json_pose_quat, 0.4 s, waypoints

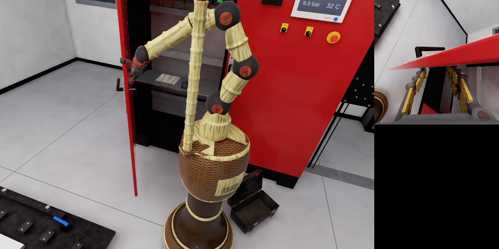R 473 322 1250, 72 6 -70, 67 -32 67, 60. Camera -766 622 1817, 71 -40 -58, -44 -89 7
{"arm": {"position": [0.473, 0.322, 1.250], "rotation": [0.204, 0.741, 0.546, 0.333], "gripper": 0.060}}

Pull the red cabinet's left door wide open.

{"arm": {"position": [0.475, 0.321, 1.252]}}
